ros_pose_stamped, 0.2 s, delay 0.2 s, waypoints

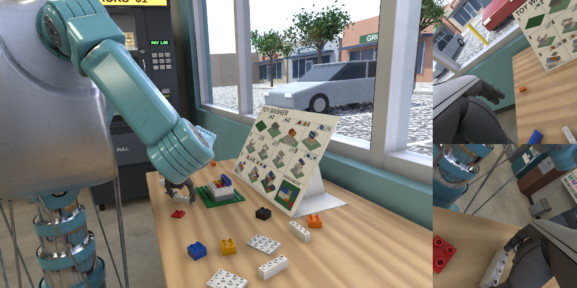R 325 -119 22, 15 5 -99, -32 95 0, 46, tips 15 4 124, 15 88 125, 6 44 74. L 396 104 242, 0 0 -100, -100 0 0, 96, tips 15 12 123, 21 -106 124, 4 -106 125. Base. Camera -122 -809 385, 65 73 -24, 74 -67 -7
right_pose: {position: {x: 0.3245, y: -0.1189, z: 0.0220}, orientation: {x: -0.164, y: 0.983, z: 0.012, w: 0.081}}
right_gripper: {position: 0.0463}
right_thumb: {thumb_x: 0.0150, thumb_y: 0.0045, thumb_z: 0.1243}
right_index: {index_x: 0.0147, index_y: 0.0880, index_z: 0.1253}
right_middle: {middle_x: 0.0060, middle_y: 0.0436, middle_z: 0.0742}
left_pose: {position: {x: 0.3964, y: 0.1036, z: 0.2424}, orientation: {x: -0.707, y: 0.707, z: 0.000, w: 0.000}}
left_gripper: {position: 0.0960}
left_thumb: {thumb_x: 0.0152, thumb_y: 0.0120, thumb_z: 0.1231}
left_index: {index_x: 0.0212, index_y: -0.1057, index_z: 0.1242}
left_middle: {middle_x: 0.0041, middle_y: -0.1062, middle_z: 0.1253}
base: {forward: 0.0000, left: 0.0000, turn_left: 0.000}

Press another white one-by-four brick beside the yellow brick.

right_pose: {position: {x: 0.3246, y: -0.1190, z: 0.0221}, orientation: {x: -0.164, y: 0.983, z: 0.010, w: 0.077}}
right_gripper: {position: 0.0230}
right_thumb: {thumb_x: 0.0170, thumb_y: 0.0411, thumb_z: 0.1184}
right_index: {index_x: 0.0177, index_y: 0.0527, index_z: 0.1194}
right_middle: {middle_x: 0.0060, middle_y: 0.0436, middle_z: 0.0711}
left_pose: {position: {x: 0.3964, y: 0.1035, z: 0.2426}, orientation: {x: -0.707, y: 0.707, z: 0.000, w: 0.000}}
base: {forward: 0.0002, left: 0.0005, turn_left: 0.000}
